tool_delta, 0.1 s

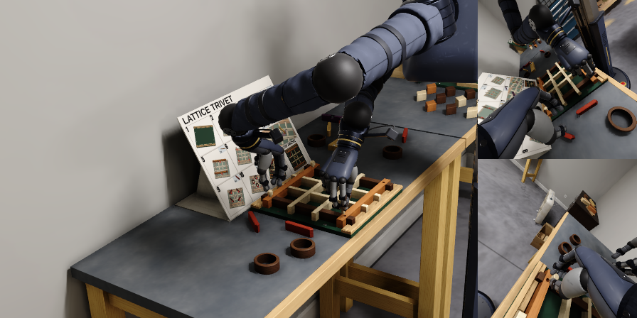R 213 795 1543, 0 100 -1, -56 -1 -83, 5, tips 15 36 124, 23 55 125, 6 57 125, -10 43 56, -22 42 51. L 37 724 1532, 0 100 0, -63 0 -78, 23, tips 15 -28 124, 24 -66 126, 6 -66 126, -10 -40 66, -21 -39 59. Base. Camera 866, -2 39 92, 100 6 0

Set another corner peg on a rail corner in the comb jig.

R501499500500500500495t500512496i499496499m500493497r500500500l500500500 L500500500500500500501t500500500i500500500m500499500r500499500l500500499 B500500500
